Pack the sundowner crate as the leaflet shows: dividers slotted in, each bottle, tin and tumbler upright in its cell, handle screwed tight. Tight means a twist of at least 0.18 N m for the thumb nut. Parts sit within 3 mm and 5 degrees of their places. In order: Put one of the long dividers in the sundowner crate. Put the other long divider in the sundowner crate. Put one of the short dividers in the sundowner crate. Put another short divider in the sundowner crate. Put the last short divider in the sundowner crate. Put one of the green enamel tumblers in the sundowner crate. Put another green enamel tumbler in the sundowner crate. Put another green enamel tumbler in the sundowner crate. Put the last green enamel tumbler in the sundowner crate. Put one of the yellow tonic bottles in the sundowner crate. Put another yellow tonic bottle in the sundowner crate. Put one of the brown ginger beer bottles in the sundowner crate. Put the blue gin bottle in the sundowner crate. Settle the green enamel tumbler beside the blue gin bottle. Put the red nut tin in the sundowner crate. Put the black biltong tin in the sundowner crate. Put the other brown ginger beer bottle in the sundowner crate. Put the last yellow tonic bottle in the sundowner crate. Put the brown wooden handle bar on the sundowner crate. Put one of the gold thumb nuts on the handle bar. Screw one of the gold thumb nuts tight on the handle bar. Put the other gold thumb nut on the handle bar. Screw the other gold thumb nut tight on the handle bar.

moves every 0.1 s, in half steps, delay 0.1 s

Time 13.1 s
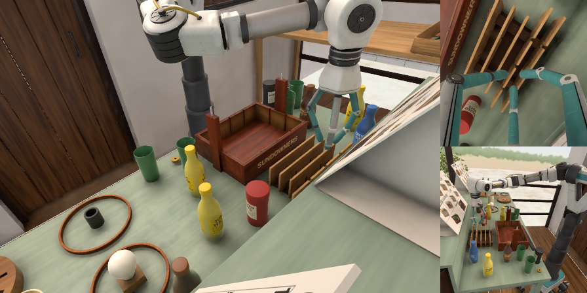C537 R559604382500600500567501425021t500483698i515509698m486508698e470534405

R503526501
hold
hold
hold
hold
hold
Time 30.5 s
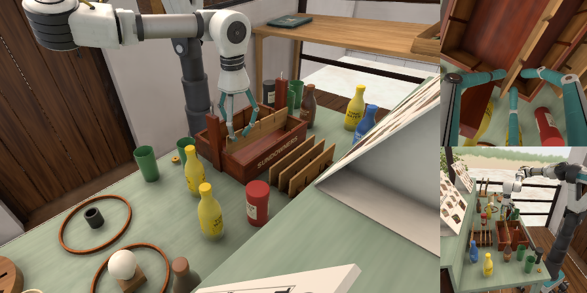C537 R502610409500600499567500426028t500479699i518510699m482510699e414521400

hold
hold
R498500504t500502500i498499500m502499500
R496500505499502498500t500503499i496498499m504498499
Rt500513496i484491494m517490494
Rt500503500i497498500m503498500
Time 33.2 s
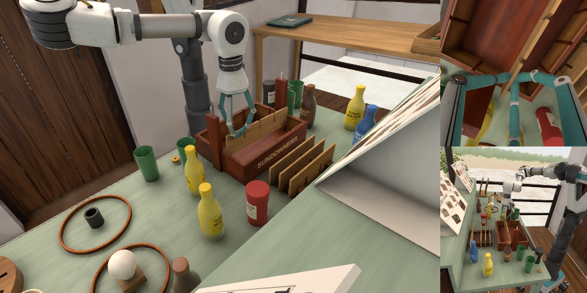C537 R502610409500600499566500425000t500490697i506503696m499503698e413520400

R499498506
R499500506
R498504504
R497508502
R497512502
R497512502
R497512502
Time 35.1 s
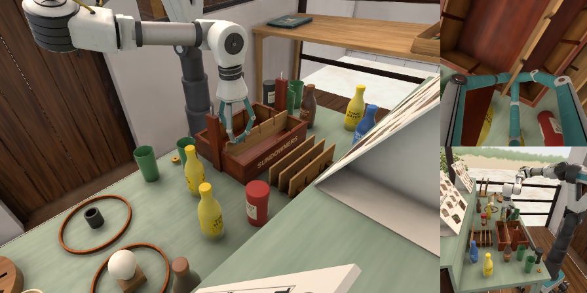C537 R501615408500600500566499425000t500490697i506503696m500503697e413521401

R497516502
R497518502
R498518504
R498518504
R497516502
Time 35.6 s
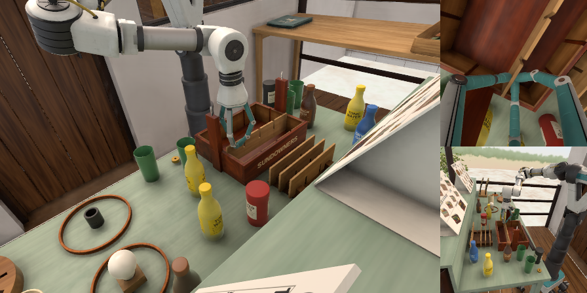C537 R501619408500600500566500425000t500490697i506503696m500503698e413523401

R497516502
R497516502
R497516502
R498512504
R498506504
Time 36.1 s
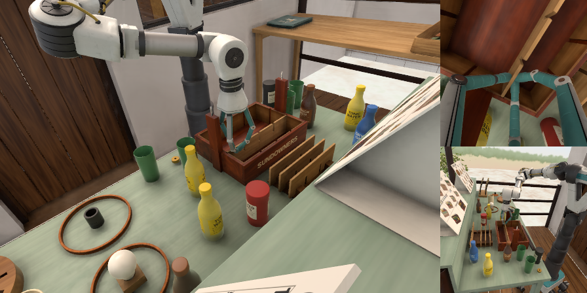C537 R501623408500600500566500425000t500490697i506503696m500503697e414524401

hold
Rt500526489
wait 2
R500502504
Rt500520492i475486487m527482484
Rt500507498i491495497m510494496
R500502504t500499500i501500500m500501500
Rt500499500i501500500m499501500
Rt500498500i501500500m499500500
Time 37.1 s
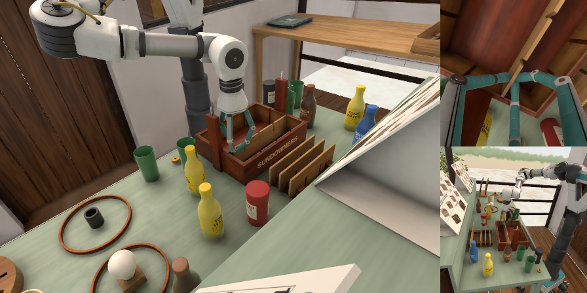C537 R501624408500600499566500425002t500490697i507504697m499504698e414525401

Rt500498500m499500500
Rm499500499
hold
R499496503t500502500i500499499
R502484503t500503500m500499500
R503470505t500503500
R508448505
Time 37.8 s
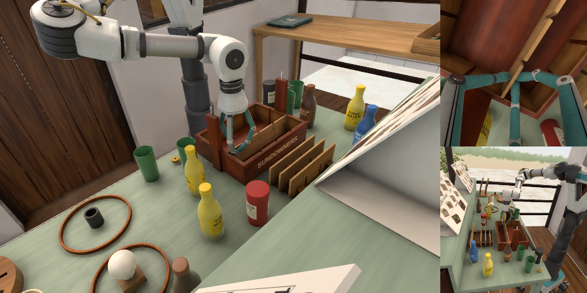C537 R501624408500600500566500425007t500488697i509505697m496506698e414525401

R517436504t500502499
R541440494497500499500t500503499
R566454485494498499500t500498500i502501501m495501500e545518493
R590472475492498495500t500495502i504503502m491504501
R603484469491500494500t500494503i505503503m491504502
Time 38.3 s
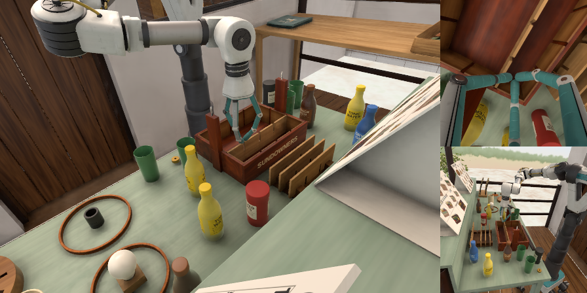C537 R508613407501600498567498426005t500490696i509505696m495505698e418525400

R608492466491500494500t500496502m494502501
R608494466491500494500t500498501i502501501
R607496465491500494500
R609494464493500493500t500499500i501501500
R609494464490500492500e588522509
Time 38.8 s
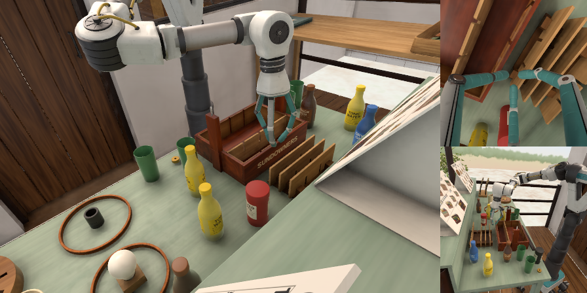C537 R529611400504600493567492426019t500484699i514508699m486508699e437535401

R611496462490500492500
R608496462490500492500
R602498460491498494500
R587506463494498494500
R570516464495500496500
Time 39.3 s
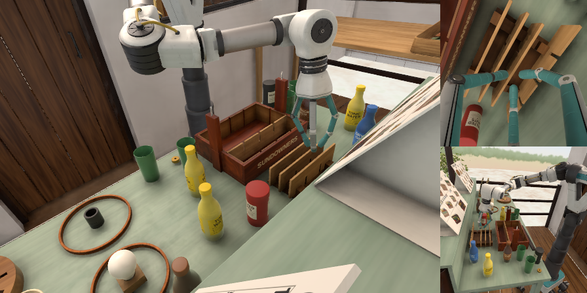C537 R556611389510599488566484427021t500483699i515509699m486508699e457539404

R551526464
R537532465496500498500
R527528472
R521520480
R512510488
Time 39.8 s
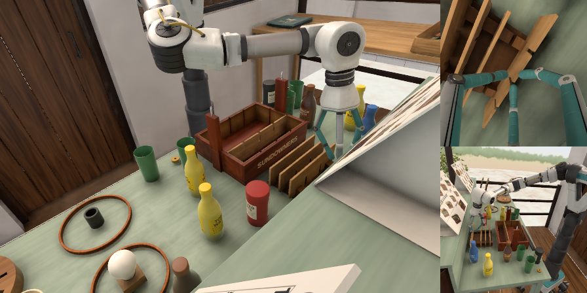C537 R568617381511598486566482427021t500483699i515509699m486508699e470541408

hold
hold
hold
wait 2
R499502503
R500506500
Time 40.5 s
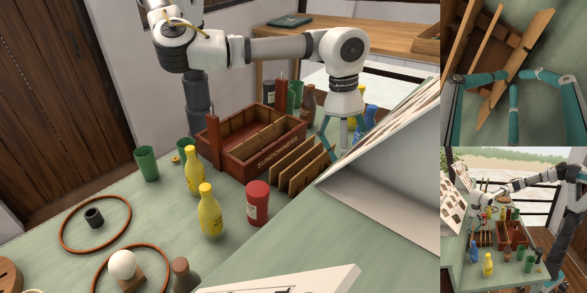C537 R570618379512598485566481427021t500483699i515509699m486508699e471542409

R499514498
R501518497501502497500
R499520498
R500516500
R499512503
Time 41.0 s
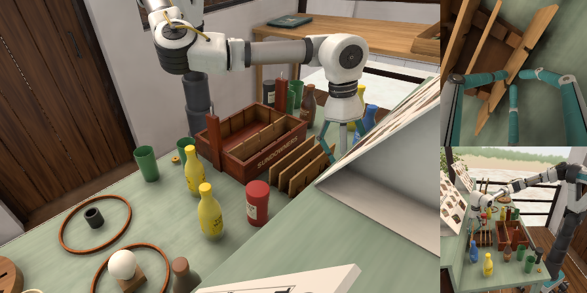C537 R570622378512598486566481427021t500483699i515509699m486508699e471543410

R500508504
hold
R498500504
hold
Rt500504500i496498500m503498500
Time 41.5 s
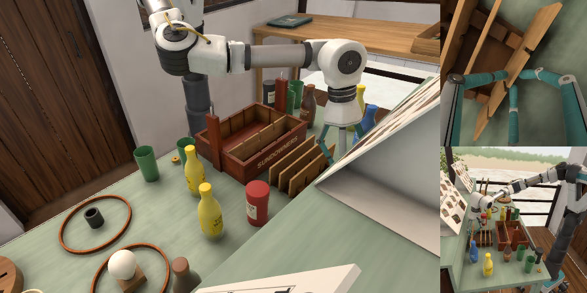C537 R570624378513598486565481427021t500483699i515509699m486508699e472544410

hold
Rt500504500i496498500m503498500
Rt500504500i496498500m503498500
Rt500504500i496498500m503498500
Rt500501500i496498500m504498500
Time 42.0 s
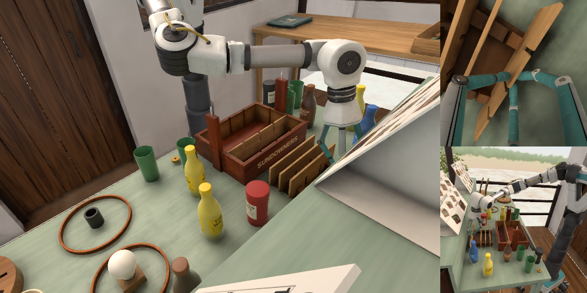C537 R570624378513598486565481427010t500488699i509506699m490506699e471544410

Rt500499500i496497500m504498500
Ri496497500m504497500
Ri496497500m504497500
Ri496497500m504497500
Rt500507498i493495497m507495497
Rt500519493i478487488m522487488
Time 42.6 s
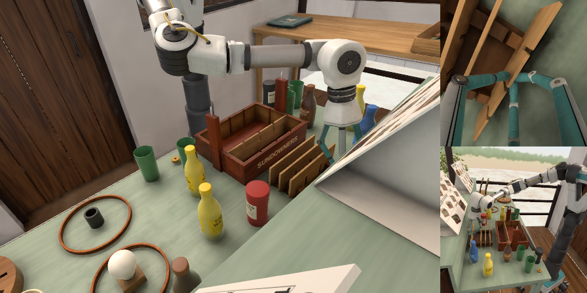C537 R570624378513598486565481427005t500487700i505504700m494504700e471544410

R499496503t500530486i465479477m535480478
R499492503t500532484i462477474m538478475
R499484503t500531485i462477475
R499474503t500530486
R499468503e502484492
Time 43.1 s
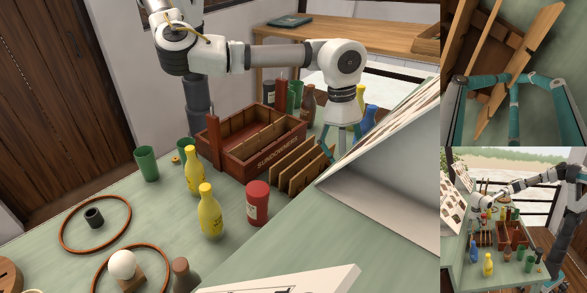C537 R570623378513598486565481427000t500491697i503503699m496503699e471544410

R500462504
R499452506
R495438508
R491422512
R490410518
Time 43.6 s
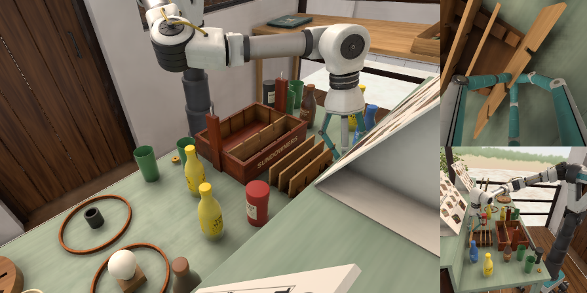C537 R570615379513598486565481427000t500491698i503503699m496503699e470540408

R477412531501494502500
R458432550503484505500
R437458569505474509500e446482477
R423480580506468510500
R414492586507464512500
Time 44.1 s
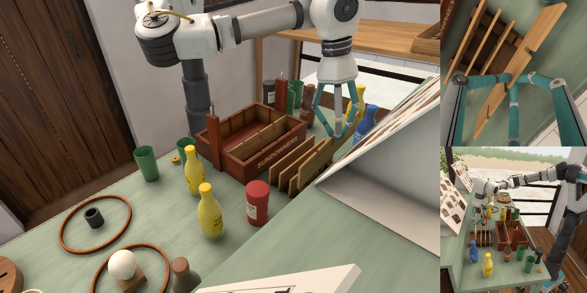C537 R565600385512598487570482430000t500491697i503503699m496503699e463536404

R412498589507464512500
R414498593507464512500
R415496595507462512500
R423494585507466512500
R437494569506472510500
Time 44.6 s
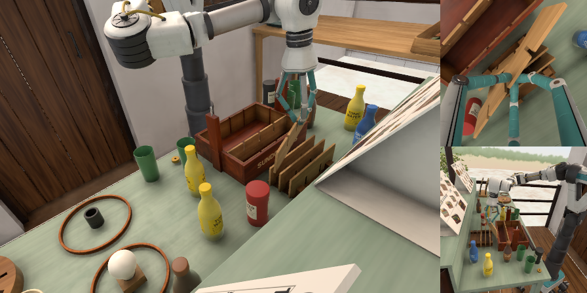C537 R544599406507600494588492454000t500491697i503503699m496503699e449534400

R455496549505482509500
R477496528503490505500
R491496512
hold
hold
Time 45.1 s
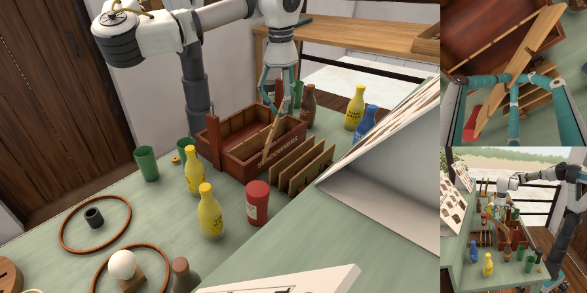C537 R535598416502600498594497466000t500491697i503503699m496503699e444533400

hold
R494498509501492497500
R488498515501484497500e478486495
R477496524500472496500
R471496529499464494500
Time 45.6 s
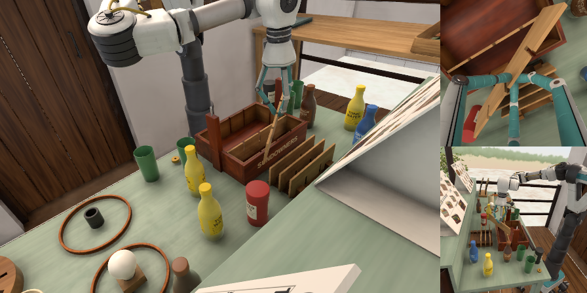C537 R534598417503600499595496470000t500491697i503503699m496503699e442532400

R469498533498458492500
R466498533498456492500
R466498533498456492500
R467498534499456491500
R467498534499456491500
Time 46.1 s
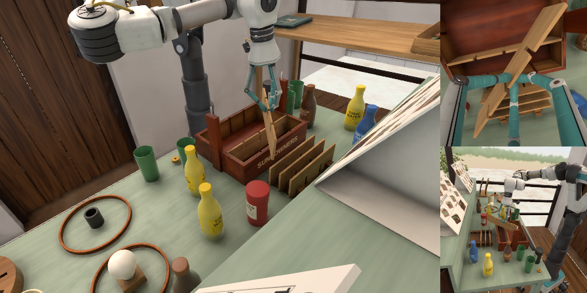C537 R528598423510600499599490503000t500491697i503503699m496503699e434529399

R466498533500456493500
R468498532499454494500
R468498529499454494500
R471498525499456494500
R473498521499456494500
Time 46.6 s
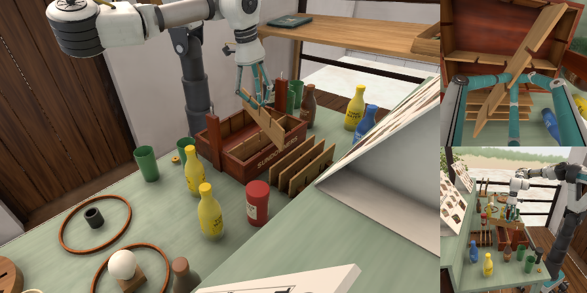C537 R521599430515599503592485537000t500491697i503503699m496503699e424525399

R479498515500456496500
R484500508501456497500
R488498507500456500500
R489498505500454500500
R490498506500454500500
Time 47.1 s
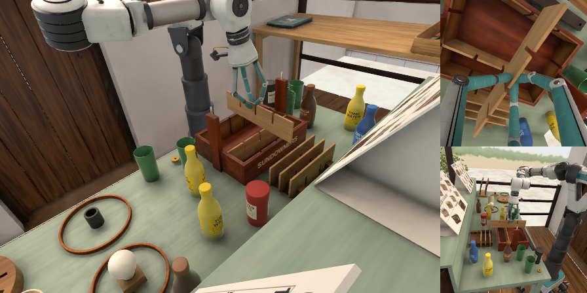C537 R517599432516598508574483565000t500491697i503503699m496503699e419521399

R489498505500456500500
R487498506500456500500
R489498505500456500500
R489498505500454500500
R490498506500454500500
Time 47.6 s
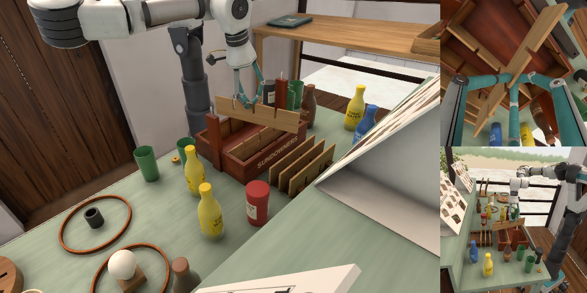C537 R515599433512598513547483586000t500491697i503503699m496503699e418519399

R490498506500456500500
R488498507500456500500
R489498505497456499500
R489500505497454499500
R489500505500454500500
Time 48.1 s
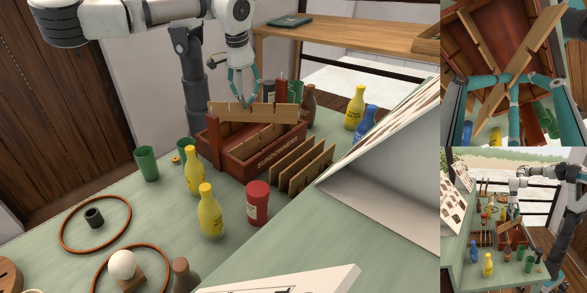C537 R512599434508598516515483597000t500491697i503503699m496503699e418519399

R490498506500456500500
R489498505500456500500
R487498506500456500500
R484498508500456500500
R479498508500458500500
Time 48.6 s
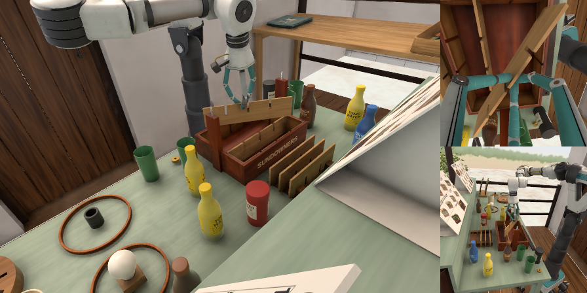C537 R509599435502598518481483597000t500491697i503503699m496503699e419520399

R474500511500460500500
R472500512500460500500
R474500511498460501500
R480500510498460501500
R488500507500460500500
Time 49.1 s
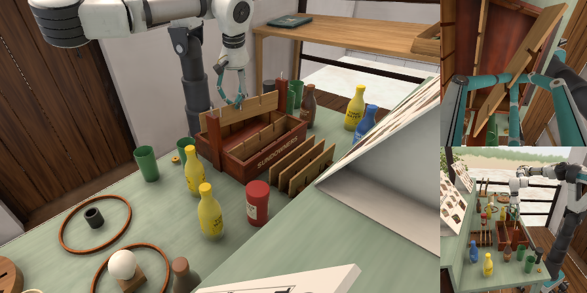C537 R503600437496598517452483586000t500491697i503503699m496503699e419519399

R497502507500462500500e508498498
R507504507500470500500
R517506508500480500500
R521508511500488500500
R520508509
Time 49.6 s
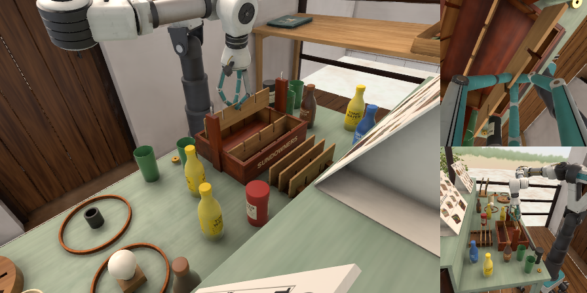C537 R503601438492598516434483573000t500491697i503503699m496503699e422521398

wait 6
R499498503
hold
hold
R501500502
R501502502
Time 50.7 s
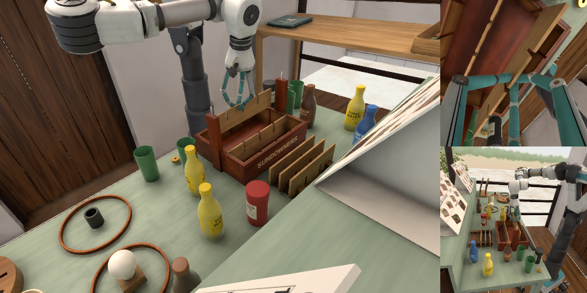C537 R506603439492598516432483572000t500491697i503503699m496503699e425523398

R501504502
R498506501
R498508501501500497500
R498510501
R498508501
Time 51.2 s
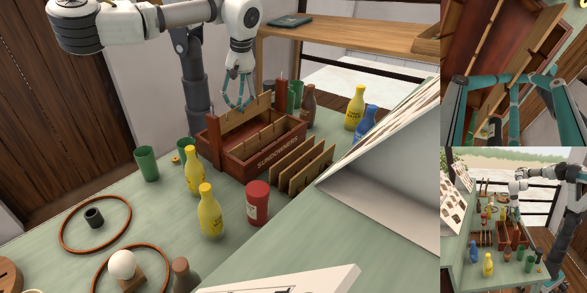C537 R506604438492598516432483571000t500491697i503503699m496503699e425523398

R498506501
hold
hold
hold
R499498506
R499500506
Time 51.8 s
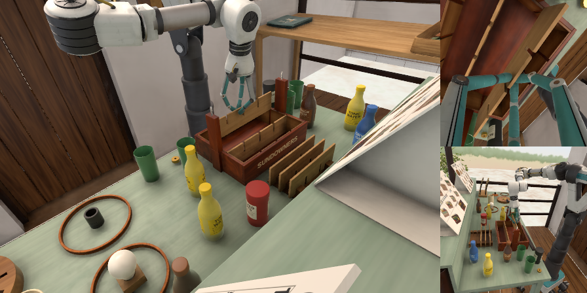C537 R506606438493598516432483572000t500491697i503503699m496503699e424523398

hold
R500498504
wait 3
R499498503
R499502503
R499504503
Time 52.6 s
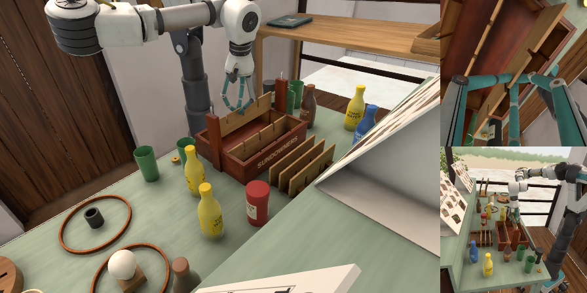C537 R506606438493598516432483572000t500491697i503503699m496503699e424524398

R499508503
R499508503
R499508503
R499506503
R499506503
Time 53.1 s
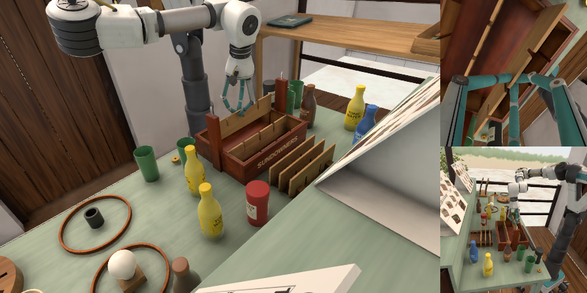C537 R506608438493598516432483572000t500491697i503503699m496503699e424524399

hold
hold
hold
R499500503
R499504503
R499508503
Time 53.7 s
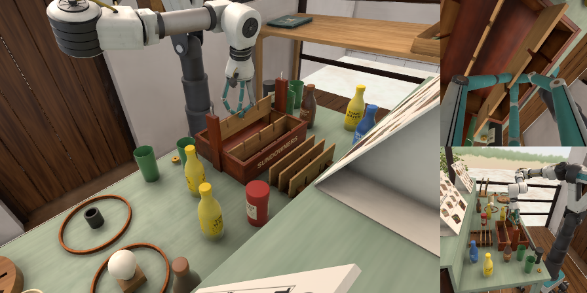C537 R506609438493598516432483572000t500491697i503503699m496503699e424525399

R499510503
R501512502
R499512503
R500510504
R500508504
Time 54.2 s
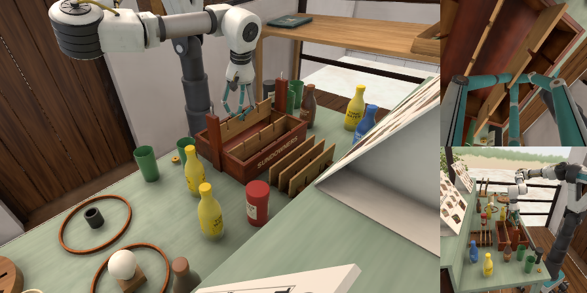C537 R506612438493598516432483571000t500491697i503503699m496503699e425526399

hold
hold
hold
R498502504
R498506504
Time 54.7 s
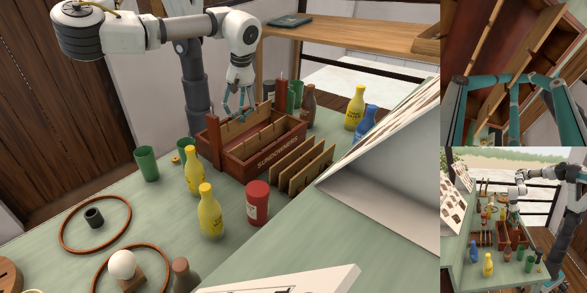C537 R506613438493598516432483572000t500491697i503503699m496503699e425527399

R499510503
R499512503
R499514503
R499514503
R498512501
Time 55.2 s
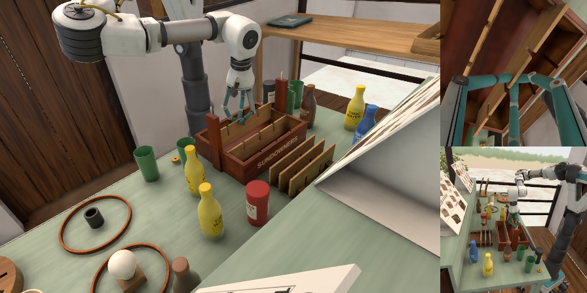C537 R506616438493598516432483571000t500491697i503503699m496503699e425528399

R498508501
hold
R499500503
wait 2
R499500503
R499502503
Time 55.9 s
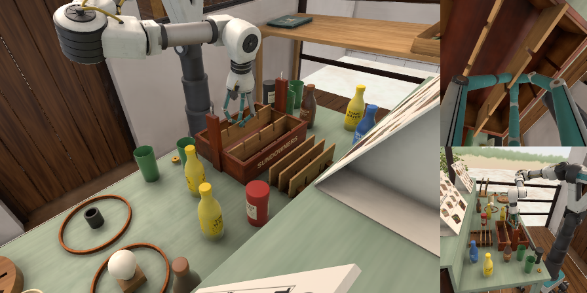C537 R506618438493598516432483571000t500491697i503503699m496503699e425528400

R499506503
R498510504
R498512504
R499514503
R499512503
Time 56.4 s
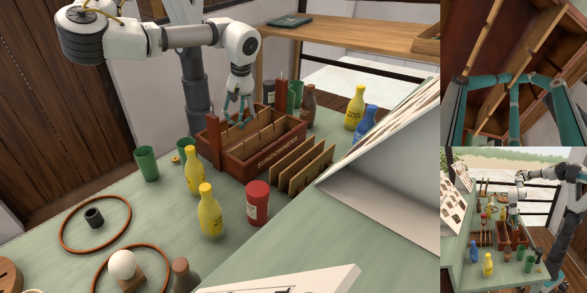C537 R506620438493598516432483572000t500491697i503503699m496503699e425529400

R499512503
R499510503
R499506503
R499502503
hold
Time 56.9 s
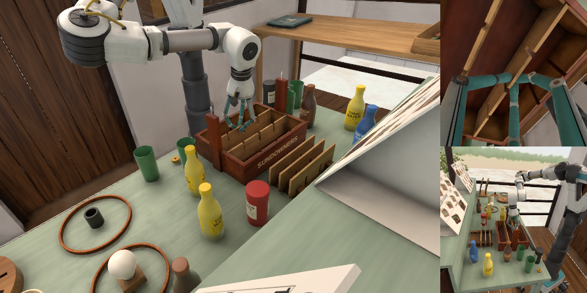C537 R506623438493598516432483572000t500491697i503503699m496503699e425531400

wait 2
Rt500522491i471482483m529482483
Rt500508497i490494495m510494495
Rt500499500i501500500m499500500
Rt500499500i501500500m499500500
Rt500499500i501500500m499500500
Rt500498500i501500500m499500500
Rt500494500i506503500m495503500
Rt500491501i511504500m492504500
Rt500494501
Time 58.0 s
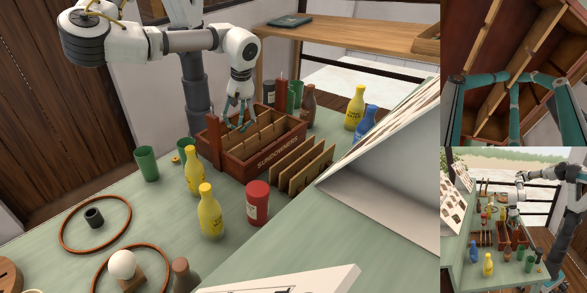C537 R506623438493598516432483572012t500484698i508507700m491507700e425531400

Rt500499501i505501500m496501500
Rt500502501
Rt500503501
Ri499500500
Rt500501500
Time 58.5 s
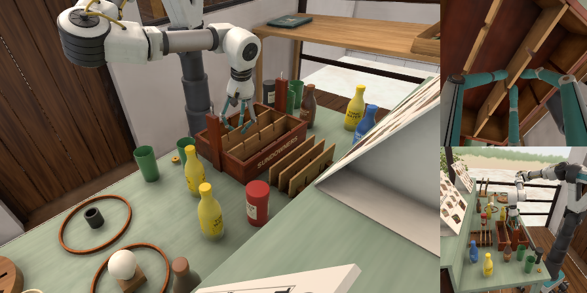C537 R506623438493598516432483572022t500483700i516509700m486509700e425531400

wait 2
R499482503
R503464501
R509442495
R518430484499500498500
R542442465496500498500
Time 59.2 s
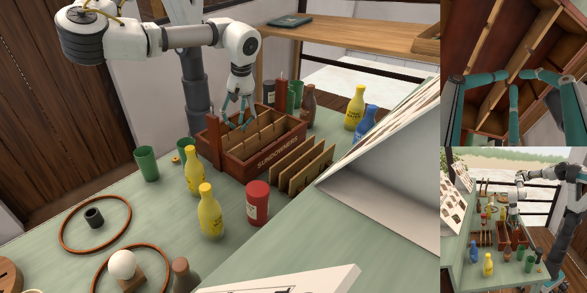C537 R506619438493598516432483572021t500483700i515509700m485508700e425529400

R567462445491500496500
R582482431488502496500
R588492425485502495500
R587494423485502495500e560512498
R589496424485502495500
